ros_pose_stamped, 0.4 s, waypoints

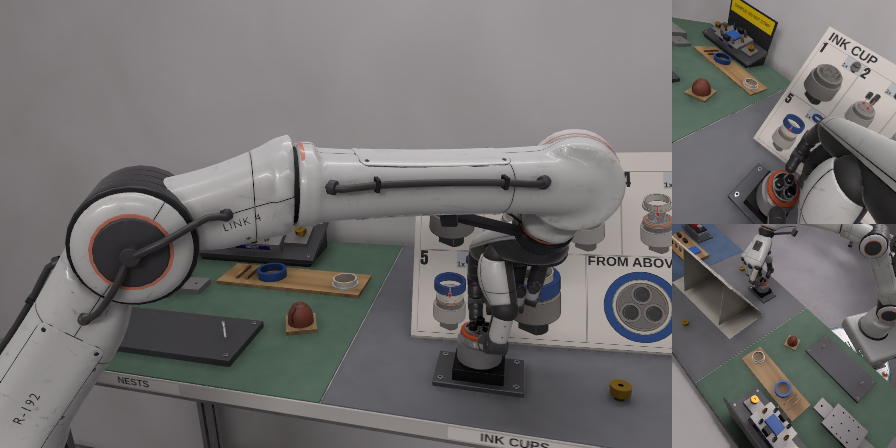R 620 -268 946, -9 12 -99, 81 59 -1, 32, tips 23 30 158, 22 103 160, 9 62 105, -14 57 94, -31 55 85. Camera -6 -560 1350, 72 62 -33, 64 -77 -6
pose: {position: {x: 0.6204, y: -0.2681, z: 0.9464}, orientation: {x: -0.451, y: -0.889, z: -0.030, w: 0.068}}
gripper: {position: 0.0316}
thumb: {thumb_x: 0.0226, thumb_y: 0.0296, thumb_z: 0.1585}
index: {index_x: 0.0224, index_y: 0.1032, index_z: 0.1600}
middle: {middle_x: 0.0089, middle_y: 0.0617, middle_z: 0.1051}
ring: {ring_x: -0.0138, ring_y: 0.0568, ring_z: 0.0935}
little: {little_x: -0.0306, little_y: 0.0550, little_z: 0.0845}

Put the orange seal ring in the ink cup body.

pose: {position: {x: 0.6218, y: -0.2666, z: 0.9503}, orientation: {x: -0.451, y: -0.889, z: -0.030, w: 0.068}}
gripper: {position: 0.0312}
thumb: {thumb_x: 0.0225, thumb_y: 0.0295, thumb_z: 0.1585}
index: {index_x: 0.0225, index_y: 0.1023, index_z: 0.1593}
middle: {middle_x: 0.0090, middle_y: 0.0617, middle_z: 0.1050}
ring: {ring_x: -0.0138, ring_y: 0.0569, ring_z: 0.0936}
little: {little_x: -0.0303, little_y: 0.0550, little_z: 0.0846}
